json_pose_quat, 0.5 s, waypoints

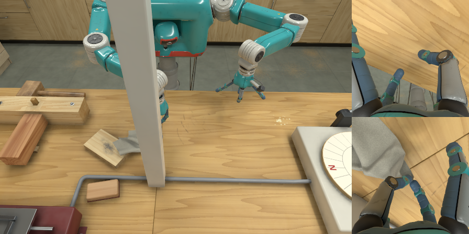R 524 -8 921, 0 0 -100, -19 98 0, 0, tips 0 -5 123, 75 0 122, 0 8 123, -84 0 118. L 421 331 979, 0 1 -100, 97 -22 0, 38, tips 0 26 123, 96 0 109, 0 -26 123, -95 0 110. Camera 1118 84 1642, -65 -2 -76, -3 100 0
{"right": {"position": [0.524, -0.008, 0.921], "rotation": [0.001, 0.094, -0.996, 0.002], "gripper": 0.000, "thumb": [0.000, -0.005, 0.123], "index": [0.075, 0.000, 0.122], "middle": [0.000, 0.008, 0.123], "ring": [-0.084, 0.000, 0.118]}, "left": {"position": [0.421, 0.331, 0.979], "rotation": [0.004, -0.782, -0.623, -0.001], "gripper": 0.038, "thumb": [0.000, 0.026, 0.123], "index": [0.096, 0.000, 0.109], "middle": [0.000, -0.026, 0.123], "ring": [-0.095, 0.000, 0.110]}}

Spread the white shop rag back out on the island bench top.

{"right": {"position": [0.456, 0.052, 0.900], "rotation": [0.003, 0.148, -0.989, 0.003], "thumb": [0.000, 0.009, 0.114], "index": [0.076, 0.000, 0.122], "middle": [0.000, -0.013, 0.110]}, "left": {"gripper": 0.039, "thumb": [0.000, 0.025, 0.123], "index": [0.095, 0.000, 0.109], "ring": [-0.097, 0.000, 0.108]}}
